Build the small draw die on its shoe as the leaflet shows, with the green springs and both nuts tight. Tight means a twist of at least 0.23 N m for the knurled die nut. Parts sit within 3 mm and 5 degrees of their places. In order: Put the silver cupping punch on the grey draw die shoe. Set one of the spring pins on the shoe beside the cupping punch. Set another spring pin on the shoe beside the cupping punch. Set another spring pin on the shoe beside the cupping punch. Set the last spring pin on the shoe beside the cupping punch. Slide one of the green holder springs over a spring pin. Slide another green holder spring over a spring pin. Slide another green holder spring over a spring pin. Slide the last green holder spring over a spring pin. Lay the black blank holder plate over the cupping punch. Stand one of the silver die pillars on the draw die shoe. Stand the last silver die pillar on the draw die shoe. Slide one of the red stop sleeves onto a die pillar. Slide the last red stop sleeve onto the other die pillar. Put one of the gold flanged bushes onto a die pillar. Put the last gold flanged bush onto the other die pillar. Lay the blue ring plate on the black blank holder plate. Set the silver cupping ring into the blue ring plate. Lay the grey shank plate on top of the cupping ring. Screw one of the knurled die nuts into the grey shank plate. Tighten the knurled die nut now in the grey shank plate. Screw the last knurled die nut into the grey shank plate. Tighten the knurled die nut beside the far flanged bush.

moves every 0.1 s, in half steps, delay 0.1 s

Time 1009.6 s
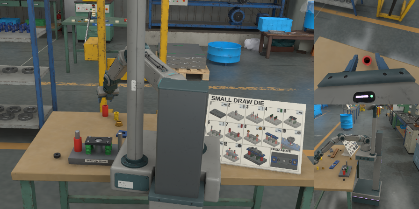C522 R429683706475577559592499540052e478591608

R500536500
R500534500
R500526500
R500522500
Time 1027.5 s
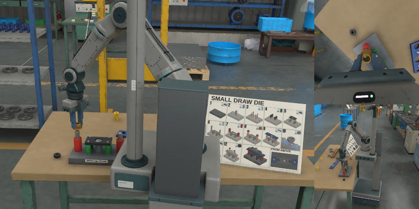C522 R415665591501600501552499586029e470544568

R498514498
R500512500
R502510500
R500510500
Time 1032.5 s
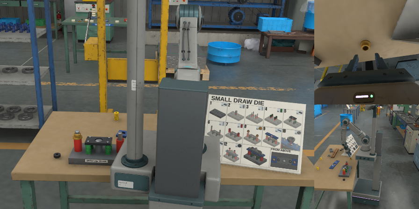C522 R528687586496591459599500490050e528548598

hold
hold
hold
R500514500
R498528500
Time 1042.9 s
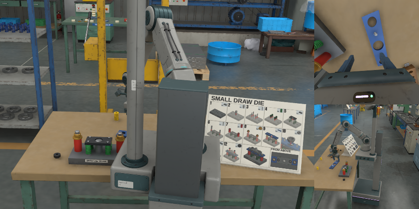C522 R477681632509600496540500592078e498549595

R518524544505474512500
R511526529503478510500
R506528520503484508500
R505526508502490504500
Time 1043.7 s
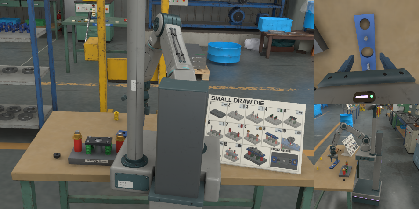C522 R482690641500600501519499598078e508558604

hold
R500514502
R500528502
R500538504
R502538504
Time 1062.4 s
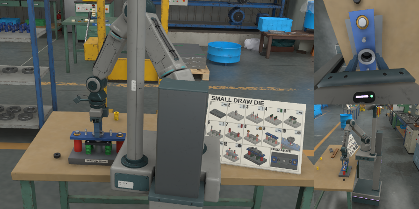C522 R438673591501600500502500600052e480541574

hold
R502500500500500500500
hold
hold
hold
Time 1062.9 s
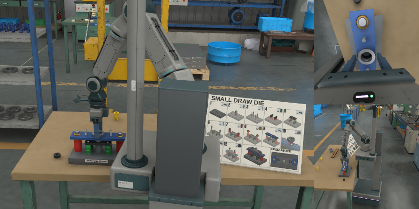C522 R438673591501600500502500600063e481541574

R502480500
R504460502
R511450507500504502500
R522452516500508504500
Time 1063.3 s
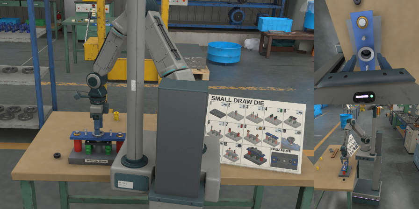C522 R439668591500600501502499600063e483539573

R547460534500514504500
R573468547500516504480
R592484558501520506500
R603496565501522506500
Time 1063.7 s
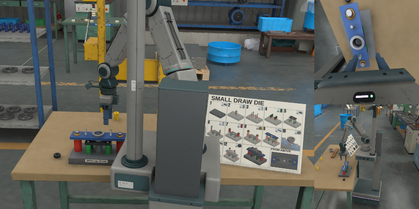C522 R453660600496600501514499599043e498532572

R607506568501524506500
R607506572501524506500
R611498572503524506500
R615490572503522506500
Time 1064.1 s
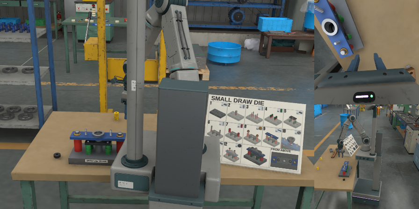C522 R473661613493600502529500596043e508531576

R615492572503522506500
R613498574503524506500
R612498576505524506500
R614494576505524506500
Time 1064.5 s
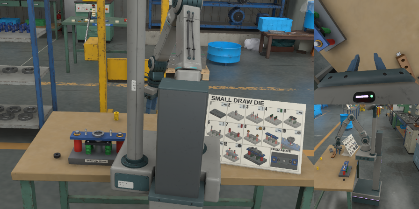C522 R500660631488599507547500588043e528532580

R614496576505526506500
R614500578505526506500
R612506576504524504500
R611508572504524504500e550530523
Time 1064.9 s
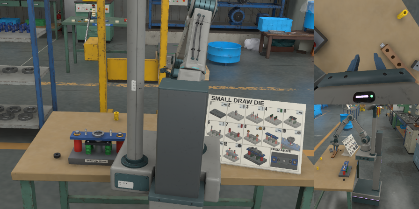C522 R520659645486598511561500579043e538535582

R611514568504526504500
R613518566507526505500
R617518565507526505500
R619516565506526503500
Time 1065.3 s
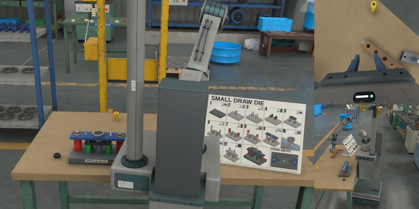C522 R547663661485597518576500565043e553546589

R614518564506526503500
R614522562506526503500
R614524562506526503500
R612524562506526501500
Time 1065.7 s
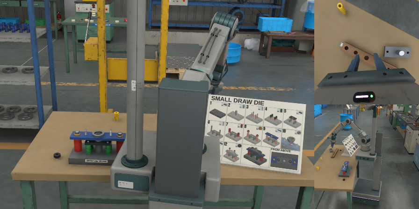C522 R571667674486596524587500549043e565558594

R606526560506526501500
R602528555506524501500
R591532546506522501500
R576534535506518499500
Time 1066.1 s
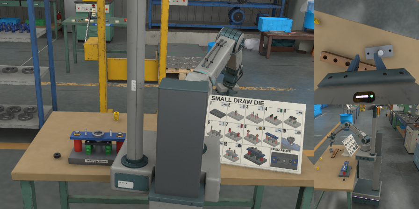C522 R593673686489595530594500534043e572573599

R553536525506514499500
R534536515504510500500
R517528506502506500500
R506520503
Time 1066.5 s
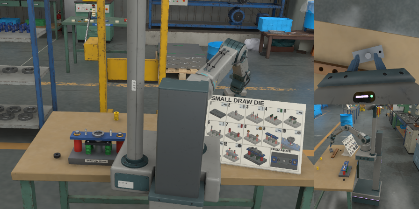C522 R601681690492594532596499526043e575583602

hold
R500504500
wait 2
R500510500
R498524500
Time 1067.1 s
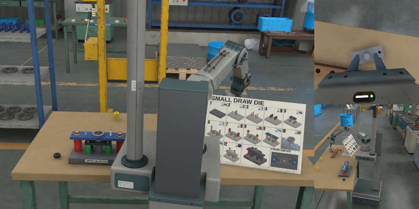C522 R601682690492594533597499526043e576584602

R498534502
R498538502
R498536502
R500532502
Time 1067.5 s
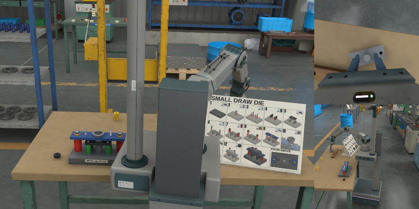C522 R601689690492594533597499526043e576590604

R500526502
R502520500
R502512498
R502506498500502500500
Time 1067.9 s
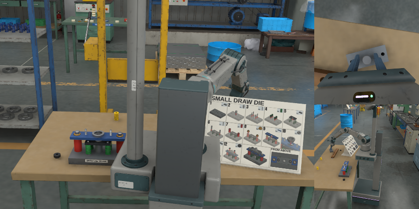C522 R601695690492594533597499526043e576593604

R500502500
hold
hold
R500500500500500500460
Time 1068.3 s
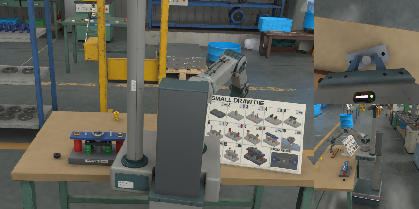C522 R601695690492594533597499525043e576594604

R500500500500500500460
R500500500500500500476
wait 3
R500492500
R500482500
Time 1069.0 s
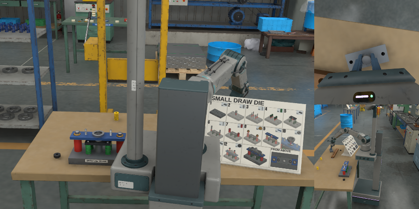C522 R601695690492594533597499525024e576593604

R502464498
R502448498
R502448498502500500500
R502462498
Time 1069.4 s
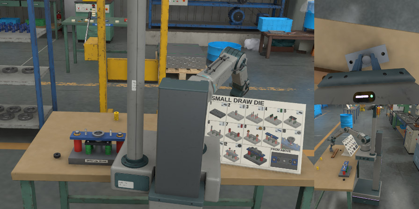C522 R601689690492594533597499525024e576588603

R500480498
R500488500
hold
hold
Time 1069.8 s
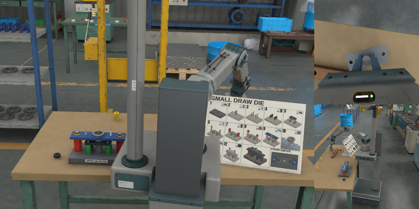C522 R601686690492594533597499525024e576587603

R485480489
R468462481
R441442469502504500500
R420434457
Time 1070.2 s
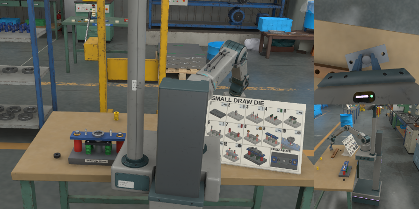C522 R597682688493594533597499525024e573576600

R399432451500504500500
R391430448498506500500
R386428446498506502500
R388428442500506502500
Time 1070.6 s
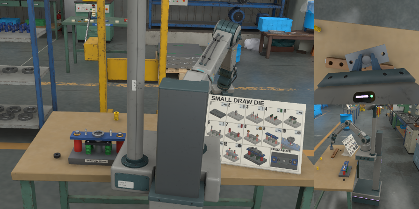C522 R576669678494594534598499520024e561554594

R388436442500506500500
R384444445500506500500
R382446445500506500500
R386444440500506500500
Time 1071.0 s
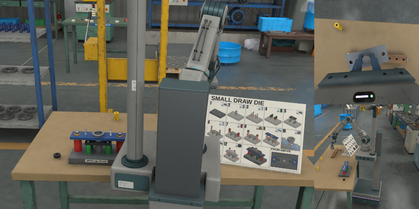C522 R552657666496594534599499516024e544538584

R390444438500506500500
R392448436500508502500
R391454432500508502500
R389462428500508500500
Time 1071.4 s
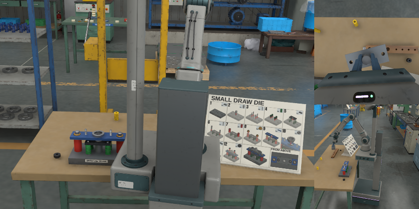C522 R528646653497594535599499510024e527527571

R385468428500508500500
R383476431500508500500
R385482432500508500500
R387488430500508500500
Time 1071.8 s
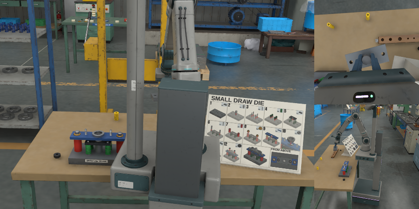C522 R504641638500594535600499504024e512522558

R389494428500510500500
R389498426500510500500
R388502424500510502500
R388504422500510502500
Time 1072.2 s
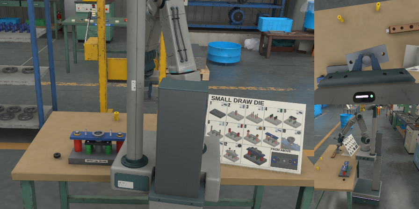C522 R481641623502594535600499497024e501521548

R386506420500510500500
R384510419500510500500
R390518418500510500500e432520460
R400522423502510502500
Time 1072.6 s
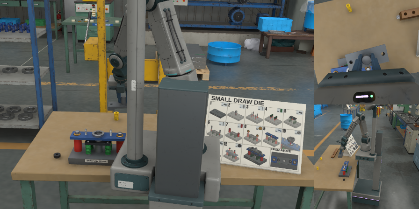C522 R457644606505594534599499489024e488524540

R418526435502510502500
R435528450500508500500
R453530466500506500500
R466530477500504500500
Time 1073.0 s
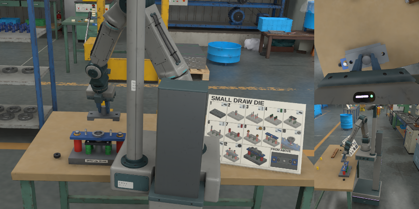C522 R440651594507594535598499483024e475530534

R483526488
R495518494
R502506500
hold
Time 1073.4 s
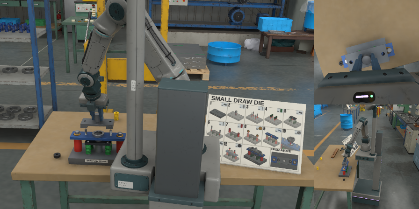C522 R436657591508594534598499481024e470533534

hold
hold
R502502500
R502510500
R502514498
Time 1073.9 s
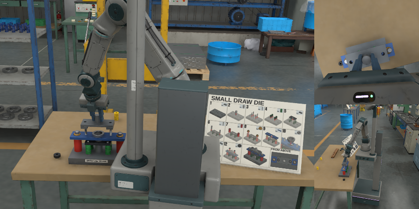C522 R437658592508594534598499481024e469534534

R502510498
R502506498
R502506498
R500510500
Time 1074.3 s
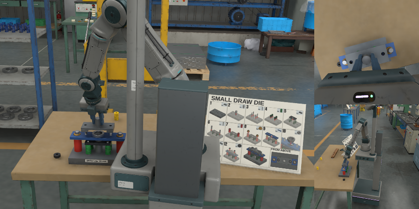C522 R437661592508594534598499481024e467535535

R500514500
R498514500
R500514498
R500510498
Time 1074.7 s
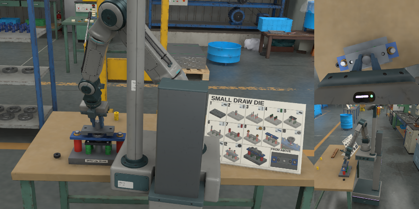C522 R436666592508594534598499481024e463538535

R500506498
hold
hold
R502502500500500500515
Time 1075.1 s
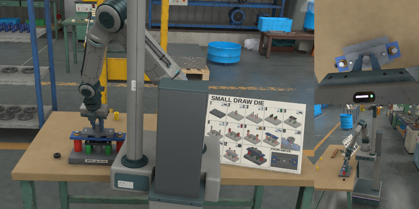C522 R436667592508594534598499481024e463539535

hold
hold
hold
hold
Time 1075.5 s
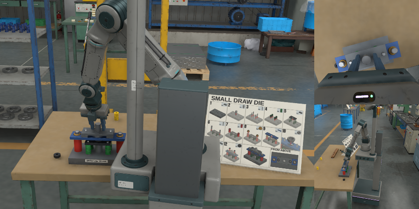C522 R437668592507594534598499481039e462539535

R500500500
hold
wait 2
R502478500
R502456500
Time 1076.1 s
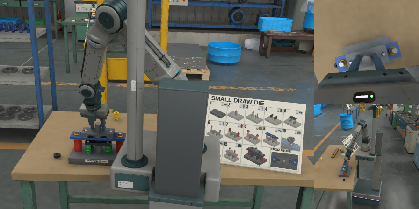C522 R437666592508594534598499481039e463538535

R500444500500498500500
R494444499498492500500
R478458498496478500500
R459474496494466501500
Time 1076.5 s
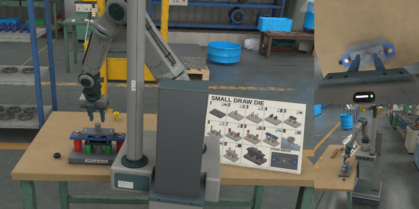C522 R435655591505594533599499489039e472532535

R441494495492454501500
R427506497488446499509
R425518497488440497500
R427526497488438497500
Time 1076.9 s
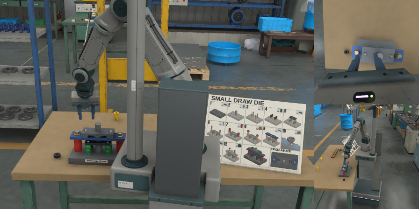C522 R423655590496596527598499521048e473532541

R425530495488438497500
R421534497485440495500
R422544499487440491500
R424554499487438489500
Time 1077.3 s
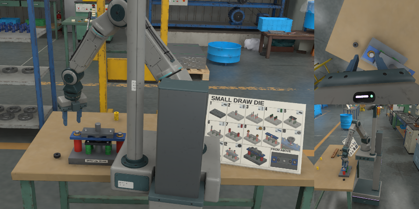C522 R406663590490599513575499566048e467542560

R433564494489442489500
R445572493491448489500
R461574490493454491500
R473570490493460491500
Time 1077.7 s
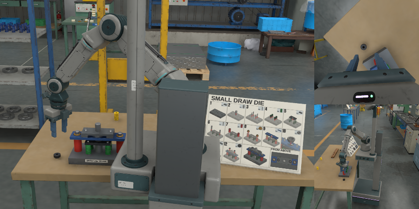C522 R394678588496600503544499590048e458559571

R485560495495470492500
R494548497497478494500
R498532498500488496500
R500518498
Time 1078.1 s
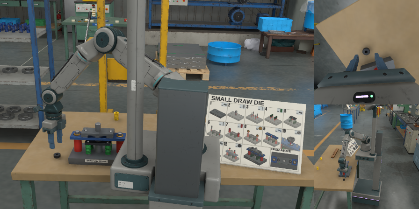C522 R392688588501600500528500596048e453570575

R502510498
hold
hold
hold
R502512500
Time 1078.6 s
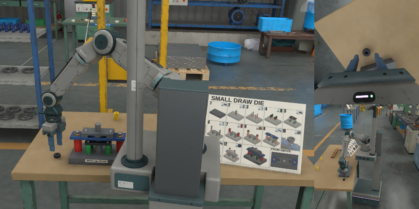C522 R392690587501600500528499596048e452570575

R502526500
R502536500
R504536500
R504532500
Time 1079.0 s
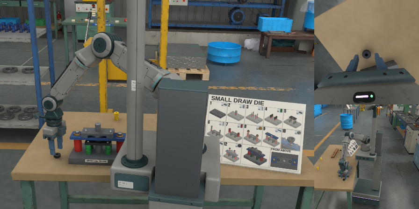C522 R392695587501600500528499596048e451573575

R500524500
R500516498
R500510498
hold
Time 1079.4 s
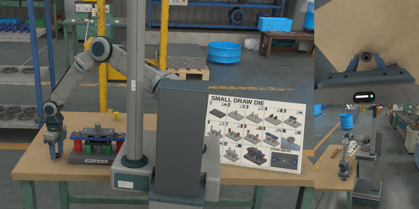C522 R393700587501600500528499596048e449577575

hold
R500500500500498500460
R502500498500498500460
R502500500500500500460
